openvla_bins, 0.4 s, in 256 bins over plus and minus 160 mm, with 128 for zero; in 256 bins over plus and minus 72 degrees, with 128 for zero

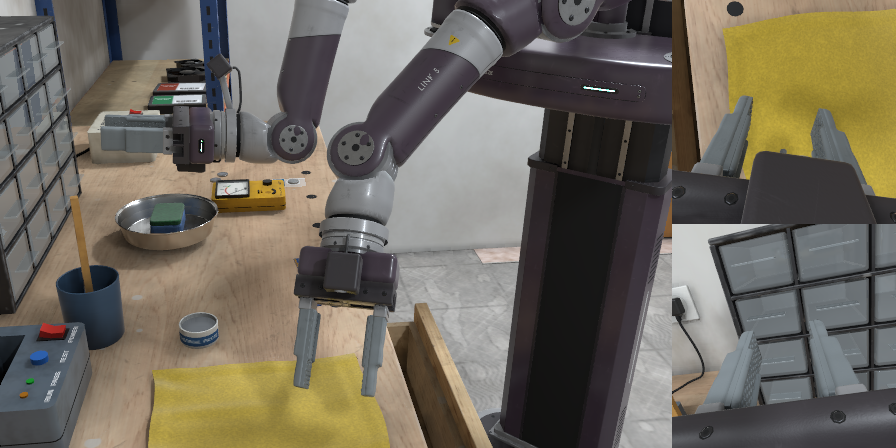R -279 -115 888, -98 0 -21, -19 -40 89, 43. L 0 148 676, -13 96 -26, -98 -8 17, 53. Camera 1343, 0 -91 -41

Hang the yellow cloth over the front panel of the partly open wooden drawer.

128 128 128 128 128 128 116 129 141 129 128 128 128 144
